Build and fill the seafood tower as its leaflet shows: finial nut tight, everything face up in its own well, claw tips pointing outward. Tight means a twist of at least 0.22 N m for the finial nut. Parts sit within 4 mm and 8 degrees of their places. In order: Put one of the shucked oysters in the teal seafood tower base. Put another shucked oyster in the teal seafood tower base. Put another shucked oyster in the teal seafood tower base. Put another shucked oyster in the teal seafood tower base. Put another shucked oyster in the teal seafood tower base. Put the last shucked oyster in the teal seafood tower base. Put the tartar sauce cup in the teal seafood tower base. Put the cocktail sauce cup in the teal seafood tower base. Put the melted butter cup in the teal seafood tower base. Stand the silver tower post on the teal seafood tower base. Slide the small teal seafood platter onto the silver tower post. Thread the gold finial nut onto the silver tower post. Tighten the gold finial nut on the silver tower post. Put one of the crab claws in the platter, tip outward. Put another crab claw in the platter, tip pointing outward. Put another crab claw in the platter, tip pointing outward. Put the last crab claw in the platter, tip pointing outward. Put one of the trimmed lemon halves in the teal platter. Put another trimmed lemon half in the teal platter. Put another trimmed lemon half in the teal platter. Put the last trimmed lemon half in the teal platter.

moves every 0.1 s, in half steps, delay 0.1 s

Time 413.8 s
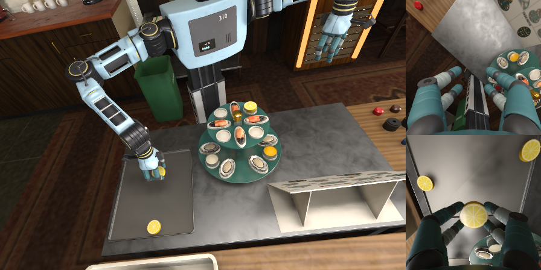C550 R433664345500600501500499600033t519476630i519525631m481525631r481476631e383587399 L593606415498600503435501424040t518529631i519472632m481472631r481529631e616574484

R596426518
R595430519
R598434522
R602438522
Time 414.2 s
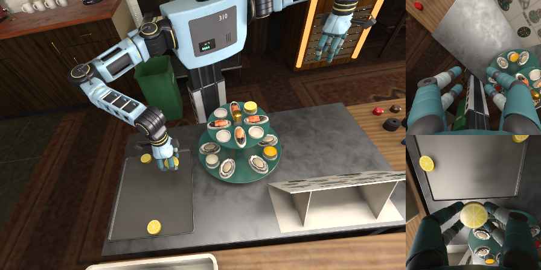C550 R449652348500600501500499600032t519476630i519525631m481525631r481476631e388588393 L593606415498600503435501424040t518529631i519472632m481472631r481529631e616574484

R608440521t499505499i500489497m500490497r500509497e567496442
R608444521t499504500i500491498m500491498r500508498
R610446523m500492498r500507498
R608452524m500491498r500508498
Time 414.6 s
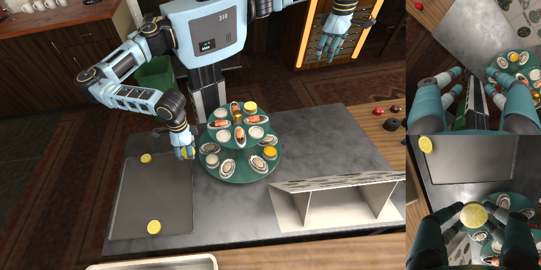C550 R467642351500600502500498600033t519476631i519525631m481525630r481476631e398587384 L593606415498600503435501424040t518529631i519472632m481472631r481529631e616573484

R609458527i500492498m500492498
R610468533
R611476541
R611486548
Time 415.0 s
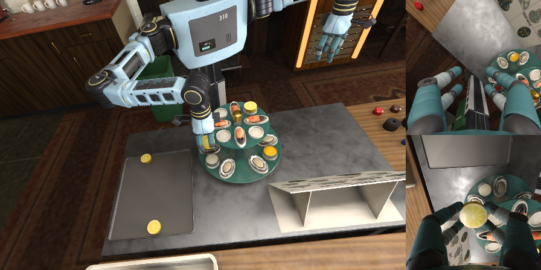C550 R486635355499600502500498600033t519476631i519525631m481525630r481476631e412587375 L593606415498600503435501424040t518529631i519472632m481472631r481529631e616573484

R610492553
R610498553
R611500551
R608502551t500506498i500490497m500490498r500510497
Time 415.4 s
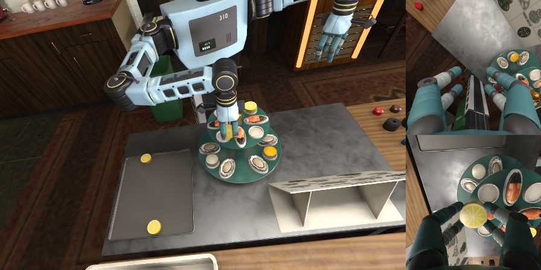C550 R505633363499600502500498600033t519476631i519525631m481525630r481476631e429587371 L593606415498600503435501424040t518529631i519472632m481472631r481529631e616573484

R604504551t500507498i500488497m500489497r500511497
R589518545m500488497r500512497
R570532536
R541544522
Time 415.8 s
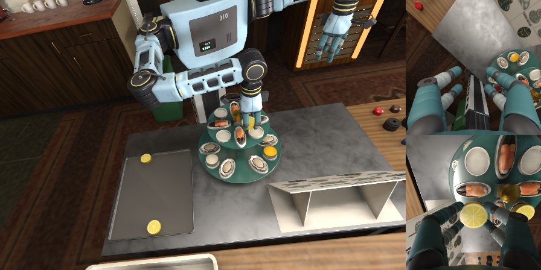C550 R523634371499600502500498600032t519476631i519525631m481525630r481476631e447588371 L593606415498600503435501424040t518529631i519472632m481472631r481529631e616573484

R517548510
R503538502
R498526499
Rt499506499i500490498m500490498r500510498
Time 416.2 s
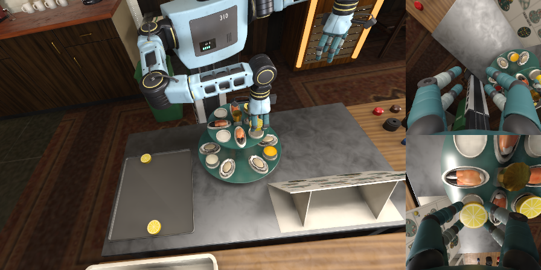C550 R528642374499600502500498600032t519476631i519525631m481525630r481476631e452591372 L593606415498600503435501424040t518529631i519472632m481472631r481529631e616573484

R497506500t499504499i500492498m500493498r500507498
hold
hold
hold
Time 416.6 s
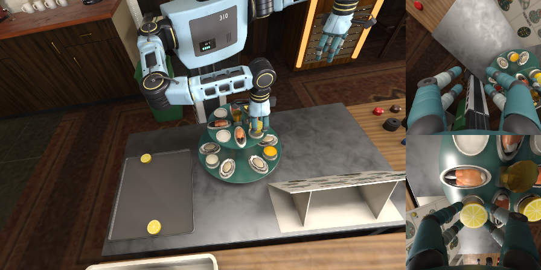C550 R529644374500600502500498600033t519476631i519525631m481525630r481476631e452592372 L593606415498600503435501424040t518529631i519472632m481472631r481529631e616573484

hold
hold
hold
R494498501
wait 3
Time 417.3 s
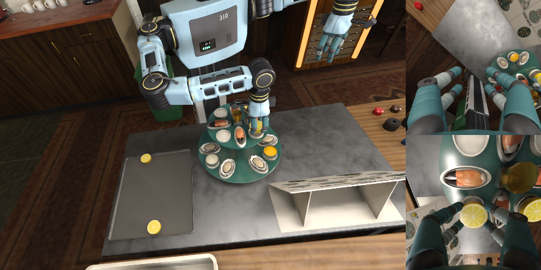C550 R528644374500600502500498600033t519476631i519525631m481525630r481476631e451592372 L593606415498600503435501424040t518529631i519472632m481472631r481529631e616573484

hold
R496508499
R496516499
R496520499
R497516500
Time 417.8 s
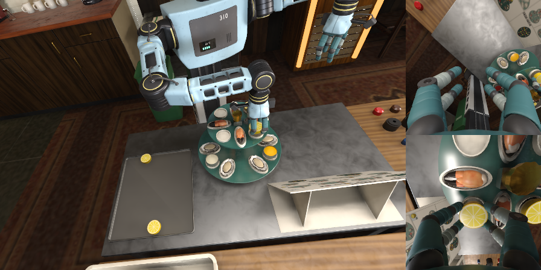C550 R528645373500600502500498600033t519476631i519525631m481525630r481476631e451592372 L593606415498600503435501424040t518529631i519472632m481472631r481529631e616573484

R497512500
hold
hold
R497500500
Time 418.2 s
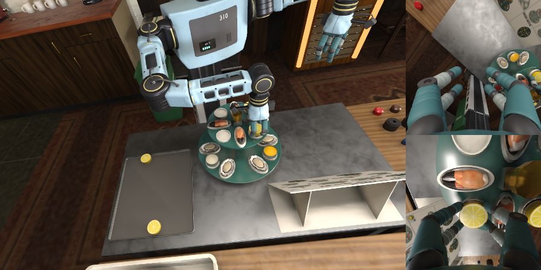C550 R528647373500600502500498600033t519476631i519525631m481525630r481476631e451593372 L593606415498600503435501424040t518529631i519472632m481472631r481529631e616573484

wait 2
Rt500503499i500496499m500496499r500504499
Rt500501500i500501500m500501500r500501500
Rt500498500i500502500m500502500r500498500
Rt500495500i500504500m500504500r500496500
Rt500490500i500508500m500508500r500491500
Rt500491500i500509500m500509500r500491500
Rt500495500i500506500m500505500r500494500
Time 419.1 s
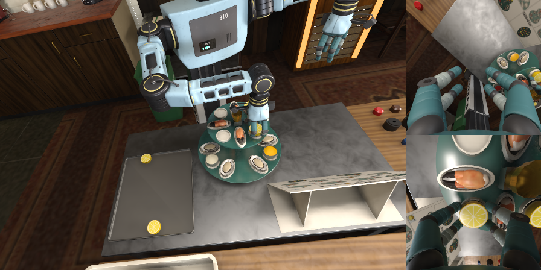C550 R528647373500600502500498600042t519471631i519529631m481529630r481472631e451593372 L593606415498600503435501424040t518529631i519472632m481472631r481529631e616573484

Ri500502500
hold
hold
R496488502
R496474502
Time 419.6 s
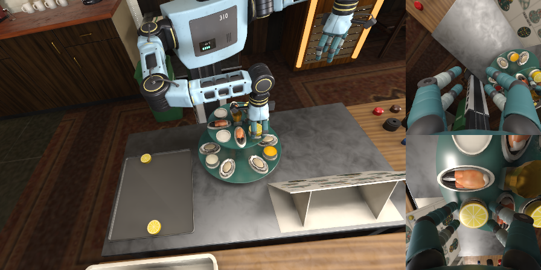C550 R528647373500600502500498600052t519466631i519534631m481534630r481466631e451593372 L593606415498600503435501424040t518529631i519472632m481472631r481529631e616573484

R497454500
R493438500
R470428493
R441432487
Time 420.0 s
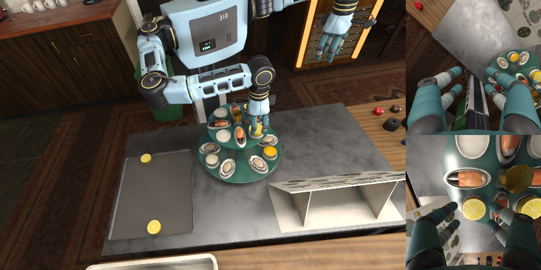C550 R528640373500600502500498600052t519466631i519534631m481534630r481466631e451591371 L593606415498600503435501424040t518529631i519472632m481472631r481529631e616573484

R411450480
R390474477
R382492476e392492503
R377500475
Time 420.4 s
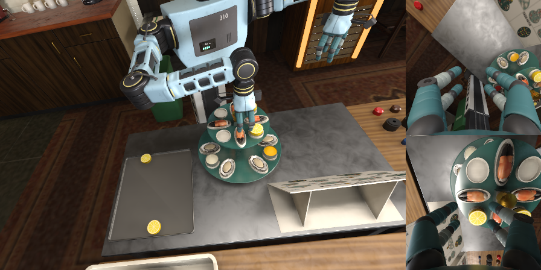C550 R514632369501600501500499600052t519466631i519534631m481534630r481466631e439587370 L593606415498600503435501424040t518529631i519472632m481472631r481529631e616573484

R377502475
R376502477
R376508480
R377514485
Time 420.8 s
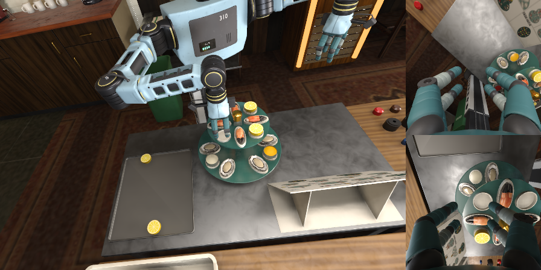C550 R494632365501600501500499600052t519466631i519534631m481534630r481466631e420586373 L593606415498600503435501424040t518529631i519472632m481472631r481529631e616574484

R380524495
R383534504i500501500r500499500
R386542514
R387548519t500499500m500501500
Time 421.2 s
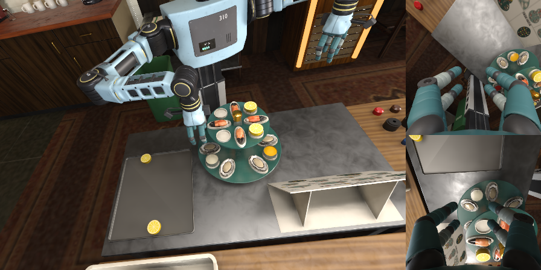C550 R474637364501600501500499600052t519466631i519534631m481534630r481466631e401587381 L593606415498600503435501424040t518529631i519472632m481472631r481529631e616574484

R390550522
R393550519r500499500
R395550518
R393550519i500501500
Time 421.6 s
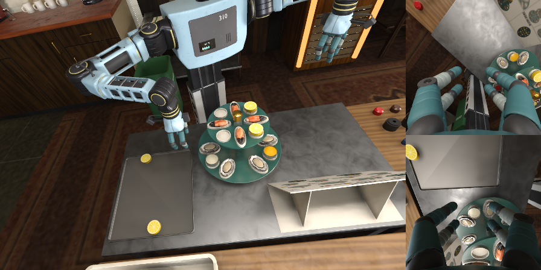C550 R456645367501600501500499600054t519465631i519535631m481535630r481465631e386586395 L593606415498600503435501424040t518529631i519472632m481472631r481529631e616574484

R390548522
R389546521t500499500m500501500r500499500
R389550523
R390554526i500501500
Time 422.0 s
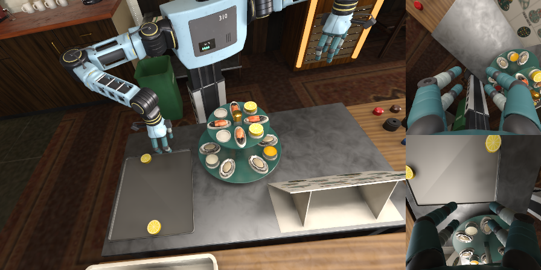C550 R437654370500600502500498600055t519465631i519535631m481535630r481465631e377582410 L593606415498600503435501424040t518529631i519472632m481472631r481529631e616574484

R394560530r500499500
R401564534
R405566540e489478556
R408566545t500499500i500501500m500501500r500499500
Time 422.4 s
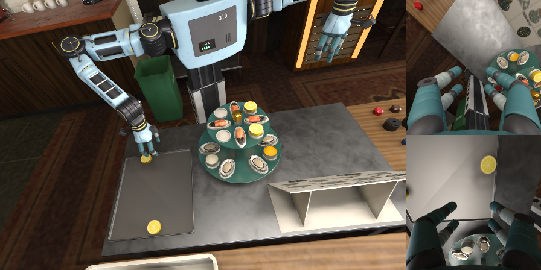C550 R420664374500600502500498600056t519464631i519536631m481536630r481464631e373576422 L593606415498600503435501424040t518529631i519472632m481472631r481529631e616574484

R409566548
R413566548
R423576541
R438586534
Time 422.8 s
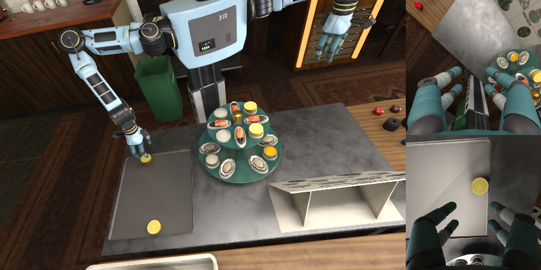C550 R405676382500600502500498600057t519463631i519536631m481536630r481464631e372573430 L593606415498600503435501424040t518529631i519472632m481472631r481529631e616573484

R458592524
R474588516
R489574509
R497560508
